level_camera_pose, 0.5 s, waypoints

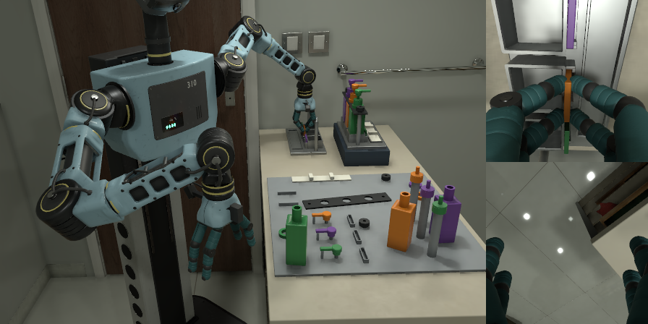R -63 533 717, 0 100 0, 65 0 76, 112, tips 19 -66 131, 19 66 131, -19 66 131, -19 -66 131. L 223 654 1704, 1 100 5, -100 1 -1, 0, tips 19 9 130, 19 -7 130, -19 -8 130, -19 8 130. Base. Camera 720, -2 43 90, 100 4 0
R484633429500600500565500576112t500500500i500500500m500500500r500500500 L556664676501600505400501499000t500500500i500500500m500500500r500500500 B500500500

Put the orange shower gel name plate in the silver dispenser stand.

L556664676501600506400502499000t500484492i500527482m500518491r500482491
